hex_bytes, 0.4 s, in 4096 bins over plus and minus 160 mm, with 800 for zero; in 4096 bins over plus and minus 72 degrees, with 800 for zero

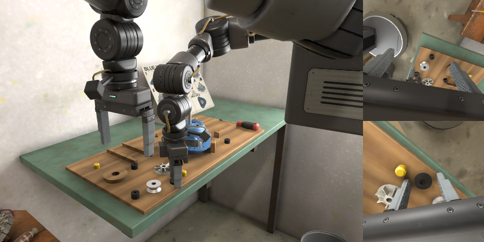R -21 405 687, 0 100 0, 22 0 -98, 52. L -118 225 522, 0 100 0, -84 0 54, 110. Base. Camera 430, 0 32 95, 100 1 0

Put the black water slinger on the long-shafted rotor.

7FE7F680580080080098E800800800800800800000800800800
